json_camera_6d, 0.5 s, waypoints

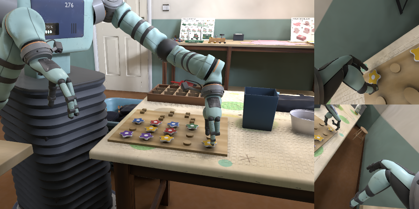R -218 7 578, 0 95 33, 77 21 -61, 81, tips 13 -10 103, 18 89 104, 3 89 105. L 153 93 726, 0 94 33, -5 -33 94, 30, tips 13 -10 104, 13 -68 106, 5 -37 63. Base. Camera 364, 0 -95 -32
{"right": {"position": [-0.218, 0.007, 0.578], "rotation": [0.641, -0.250, 0.726, 0.768, 0.208, -0.606], "gripper": 0.081, "thumb": [0.013, -0.010, 0.103], "index": [0.018, 0.089, 0.104], "middle": [0.003, 0.089, 0.105]}, "left": {"position": [0.153, 0.093, 0.726], "rotation": [-0.999, 0.018, -0.045, -0.049, -0.327, 0.944], "gripper": 0.030, "thumb": [0.013, -0.010, 0.104], "index": [0.013, -0.068, 0.106], "middle": [0.005, -0.037, 0.063]}, "base": [0.000, 0.000, 0.000]}

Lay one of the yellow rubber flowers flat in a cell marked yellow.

{"right": {"position": [-0.218, 0.007, 0.578], "rotation": [0.641, -0.250, 0.726, 0.768, 0.207, -0.606], "gripper": 0.081, "thumb": [0.013, -0.010, 0.103], "index": [0.018, 0.089, 0.104], "middle": [0.003, 0.089, 0.105]}, "left": {"position": [0.152, 0.107, 0.731], "rotation": [-0.999, 0.022, -0.044, -0.049, -0.324, 0.945], "gripper": 0.030, "thumb": [0.013, -0.010, 0.104], "index": [0.013, -0.069, 0.106], "middle": [0.005, -0.037, 0.062]}, "base": [0.000, 0.000, 0.000]}
